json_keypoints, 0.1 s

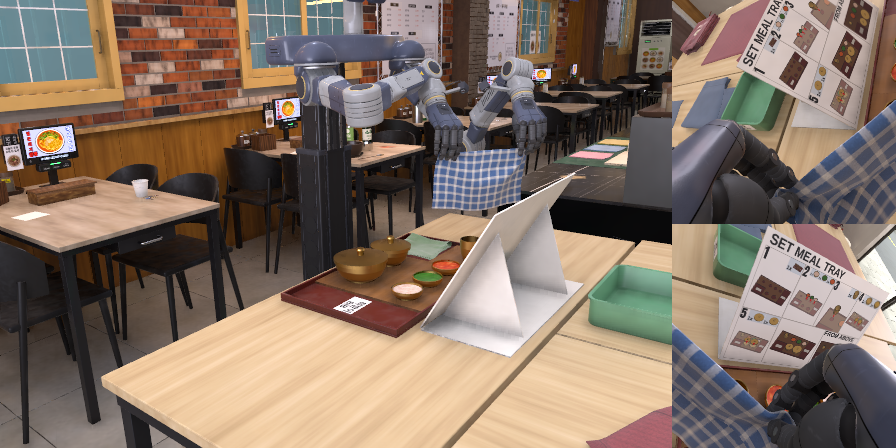R 436 -68 272, 0 0 -100, 89 -45 0, 0, tips 16 42 122, 23 54 125, 4 51 124, -13 47 122, -27 49 109. L 553 103 273, 0 -1 -100, -73 68 0, 0, tips 15 -45 122, 22 -56 127, 3 -52 125, -13 -47 122, -28 -49 109. Base. Camera 1296 -1375 547, -68 68 -28, 72 70 -4
{"right": {"points": [436.1, -67.9, 391.9, 426.8, -63.8, 271.9, 444.6, -72.8, 271.9], "thumb": [15.8, 42.4, 122.5], "index": [22.6, 54.2, 125.5], "middle": [3.8, 51.0, 123.8], "ring": [-12.5, 47.3, 121.6], "little": [-27.2, 49.3, 109.3]}, "left": {"points": [552.9, 104.1, 392.6, 545.4, 110.1, 272.6, 560.1, 96.5, 272.6], "thumb": [15.3, -45.5, 122.3], "index": [22.1, -55.7, 126.8], "middle": [3.2, -51.9, 125.2], "ring": [-12.7, -46.9, 121.7], "little": [-27.7, -49.0, 109.2]}, "base": [0.0, 0.0, 0.000]}

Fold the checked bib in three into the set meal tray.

{"right": {"points": [437.0, -69.4, 391.5, 427.5, -65.0, 271.5, 445.4, -74.0, 271.5], "thumb": [18.5, 63.6, 112.0], "index": [19.8, 38.5, 118.6], "middle": [4.4, 46.6, 121.3], "ring": [-12.5, 47.8, 121.6], "little": [-27.1, 49.3, 109.3]}, "left": {"points": [553.9, 102.7, 392.4, 546.3, 109.2, 272.4, 561.0, 95.6, 272.4], "thumb": [18.2, -66.6, 111.9], "index": [19.3, -36.3, 118.6], "middle": [4.6, -44.6, 121.4], "little": [-27.6, -49.0, 109.2]}, "base": [10.3, -8.5, -0.070]}
